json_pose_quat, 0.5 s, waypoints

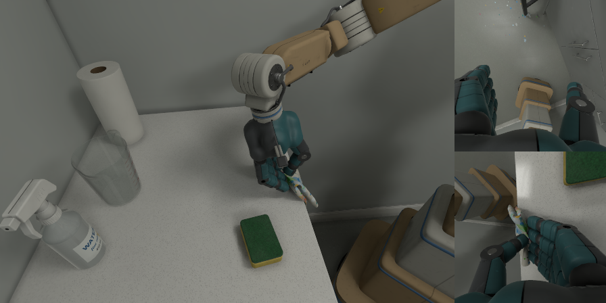R 392 -490 49, -17 17 -97, 69 -69 -24, 0, tips 0 -17 180, 43 5 184, 14 5 184, -14 5 184, -43 5 183. L 651 242 90, 0 0 -100, 29 -96 0, 156, tips 0 97 180, 43 -93 183, 14 -93 183, -14 -93 183, -43 -93 183. Camera 766 -301 516, -51 -51 -70, -66 75 -6
{"right": {"position": [0.392, -0.490, 0.049], "rotation": [0.114, -0.917, -0.380, 0.046], "gripper": 0.000, "thumb": [0.000, -0.017, 0.180], "index": [0.043, 0.005, 0.184], "middle": [0.014, 0.005, 0.184], "ring": [-0.014, 0.005, 0.184], "little": [-0.043, 0.005, 0.183]}, "left": {"position": [0.651, 0.242, 0.090], "rotation": [0.001, 0.989, 0.148, 0.001], "gripper": 0.156, "thumb": [0.000, 0.097, 0.180], "index": [0.043, -0.093, 0.183], "middle": [0.014, -0.093, 0.183], "ring": [-0.014, -0.093, 0.183], "little": [-0.043, -0.093, 0.183]}}

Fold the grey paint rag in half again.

{"right": {"position": [0.441, -0.539, 0.044], "rotation": [0.117, -0.919, -0.373, 0.050], "thumb": [0.000, -0.005, 0.175], "index": [0.043, 0.000, 0.182], "middle": [0.014, 0.000, 0.182], "ring": [-0.014, 0.000, 0.182], "little": [-0.043, 0.000, 0.181]}, "left": {"position": [0.651, 0.242, 0.089], "rotation": [-0.001, 0.989, 0.146, -0.001]}}
